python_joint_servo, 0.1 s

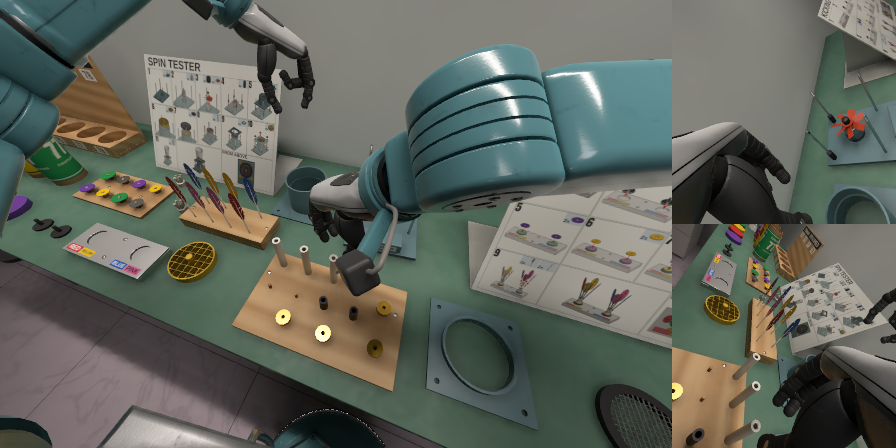R joints 121 18 -85 126 75 -71 63, 402 53 161, 0 -1 -100, 64 77 0, 30, tips 15 24 124, 21 69 125, 4 69 125. L joints 119 39 -77 74 104 -78 -16, 634 190 253, 0 0 -100, -59 81 0, 22, tips 15 -21 125, 15 -73 126, 7 -44 74. Torso joints 155. Base. Head 12 49. Camera 215 16 423, 64 13 -76, 21 -98 0
right.servo_j([2.113, 0.322, -1.482, 2.193, 1.301, -1.245, 1.105])
right.gripper.move(0.030)
right.move_thumb(0.015, 0.024, 0.124)
right.move_index(0.021, 0.069, 0.125)
right.move_middle(0.004, 0.069, 0.125)
left.servo_j([2.082, 0.685, -1.338, 1.283, 1.822, -1.363, -0.283])
left.gripper.move(0.022)
left.move_thumb(0.015, -0.021, 0.125)
left.move_index(0.015, -0.073, 0.126)
left.move_middle(0.007, -0.044, 0.074)
torso.move(0.155)
base.move(0.000, 0.000, 0.000)
head.move(0.206, 0.858)

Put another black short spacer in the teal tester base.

right.servo_j([2.081, 0.270, -1.497, 2.251, 1.239, -1.237, 1.166])
left.move_index(0.015, -0.073, 0.125)
